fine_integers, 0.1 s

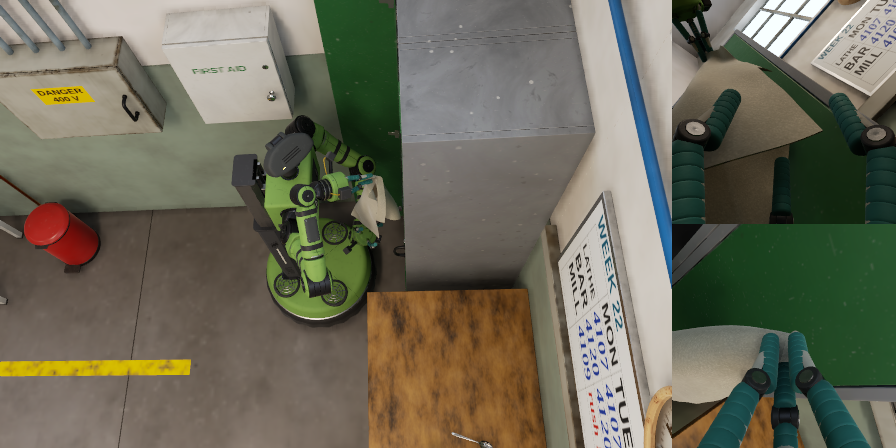R 342 -140 533, 82 41 -41, 36 19 91, 8. L 334 -183 186, 30 -31 90, 18 -91 -37, 73. Camera 445 -985 2159, -11 39 -91, 99 1 -12
34196,-13974,53347,11694,19113,12414,848,33398,-18303,18635,-3922,5146,-28301,7318

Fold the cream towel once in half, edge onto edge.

34192,-13967,53354,11686,19122,12423,504,33720,-18621,19439,-3835,5030,-28336,7314
